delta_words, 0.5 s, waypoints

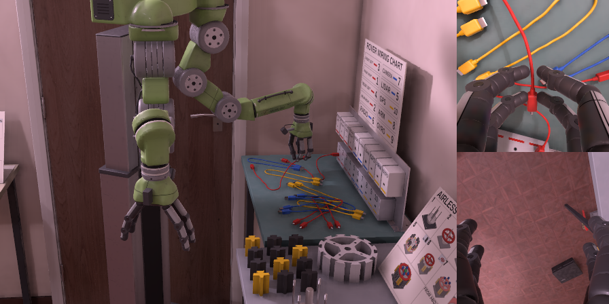R -153 653 1142, 0 100 0, 96 0 -29, 126, tips 18 -74 147, 18 74 147, -18 74 147, -18 -74 147. L 288 844 2104, 2 100 1, -44 0 90, 7, tips 18 12 147, 18 -12 147, -18 -13 147, -18 12 147. Base. Camera 918, 0 37 93, 100 -1 0

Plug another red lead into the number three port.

R tipaway 0 L right 67 down 6 near 11 cw 19 tipright 1 close 1t500500500m500514494r500485494 B500500500
